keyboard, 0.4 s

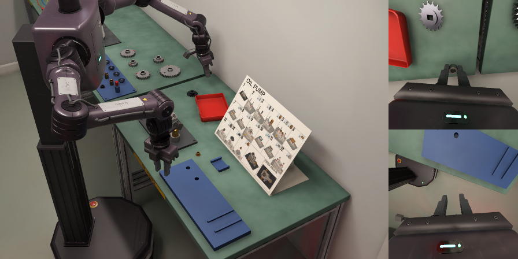R -113 1085 1104, 0 100 0, 82 0 -58, 29. L 61 1209 1921, 16 99 6, -31 0 95, 20. Base. Camera 1256, 0 63 77, 100 0 0

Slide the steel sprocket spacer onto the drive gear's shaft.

L> a49 r28 s84 e19 x20
